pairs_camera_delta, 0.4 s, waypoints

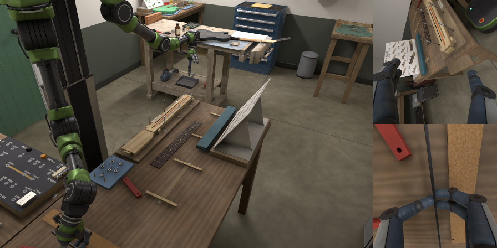R -378 438 924, -3 83 56, 50 -47 73, 0, tips 0 -9 128, 12 8 130, -12 8 130. L 42 -391 1856, 6 92 -40, -29 40 87, 126, tips 0 75 145, 12 -74 147, -12 -74 147. Base. Camera 1787, 2 -82 -57

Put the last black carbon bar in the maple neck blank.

R: position x=+6 y=-76 z=-7 rotation rx=+0.5 ry=-2.7 rz=-2.4 grip=-1 thumb thumb_x=+0 thumb_y=+3 thumb_z=-1 index index_x=+0 index_y=-2 index_z=-1 middle middle_x=+0 middle_y=-2 middle_z=-1 | L: position x=+0 y=+0 z=+0 | base forward=+0 left=+0 turn_left=+0.0
